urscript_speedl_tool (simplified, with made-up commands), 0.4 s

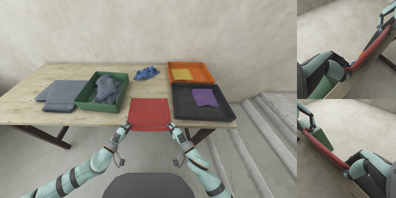R 111 521 236, -35 59 73, -26 -81 53, 2, tips 13 33 103, 17 46 104, 3 49 104. L -106 521 238, 35 59 72, -26 81 -53, 3, tips 14 -31 103, 18 -46 104, 4 -47 105. Base. Head 0 40. Camera 1327, 0 76 65, 100 0 0

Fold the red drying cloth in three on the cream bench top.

right: speedl(in_tool([-0.017, 0.056, -0.013, 0.28, -0.01, -0.01]), a=5)
right: rq_move(255)
right: set_thumb([0.000, 0.000, 0.000])
right: set_index([0.000, 0.000, 0.000])
right: set_middle([0.000, 0.000, 0.000])
left: speedl(in_tool([-0.007, -0.059, -0.015, -0.25, 0.00, -0.01]), a=5)
left: rq_move(253)
left: set_thumb([0.000, 0.000, 0.000])
left: set_index([0.000, 0.000, 0.000])
left: set_middle([0.000, 0.000, 0.000])
set_base([0.000, 0.000, 0.000])
set_head([0.00, 0.00])
